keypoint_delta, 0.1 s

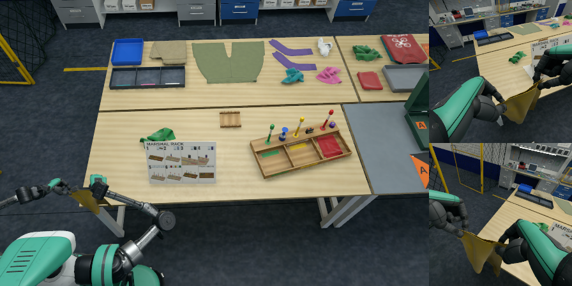R -609 1375 601, -43 90 -8, -18 0 98, 0, tips 15 43 122, 17 54 124, 7 45 63, -10 43 56, -22 42 51. L -720 1386 588, 49 87 -8, 3 -10 -99, 0, tips 15 -39 123, 17 -53 125, 6 -45 63, -10 -43 56, -22 -42 51. Base. Camera 1725, 0 84 53, 100 0 0

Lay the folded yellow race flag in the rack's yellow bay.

R503505494501502512505502512t506531482i507469481m500500500r499500500l500500501 L503493497487510517486507526t505466481i507532481m500500500r500500500l501501500 B500500500
